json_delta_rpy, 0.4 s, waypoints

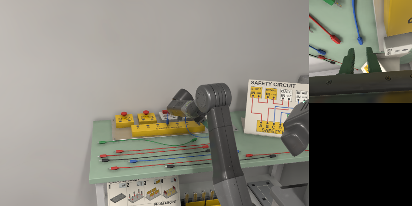R 611 -103 905, -11 -67 -73, 98 -20 3, 23. Base. Camera -498 411 1575, 89 -17 -41, -18 -98 2

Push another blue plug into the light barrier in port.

{"arm": {"position": {"x": -9.3, "y": -48.9, "z": -39.6}, "rotation": {"roll": -1.9, "pitch": 2.5, "yaw": 4.2}}, "base": {"forward": 0.2, "left": -0.2, "turn_left": 0.0}}
